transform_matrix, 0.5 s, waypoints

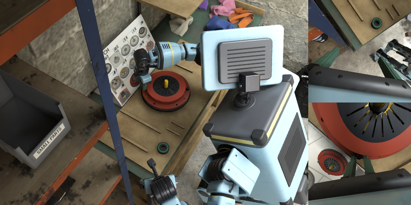R 639 -11 71, 0 0 -100, -87 49 0, 21. L 289 398 154, 33 -35 -88, -72 -70 0, 110. Base. Camera 89 724 1237, 31 -48 -82, -84 -55 0
right matrix: -0.486 -0.874 0.000 0.639 -0.874 0.486 0.001 -0.011 -0.001 0.001 -1.000 0.071; gripper: 0.021
left matrix: 0.611 -0.719 0.331 0.289 -0.630 -0.695 -0.346 0.398 0.479 0.003 -0.878 0.154; gripper: 0.110
base: 0.000 0.000 0.000

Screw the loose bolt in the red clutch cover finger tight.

right gripper: 0.000
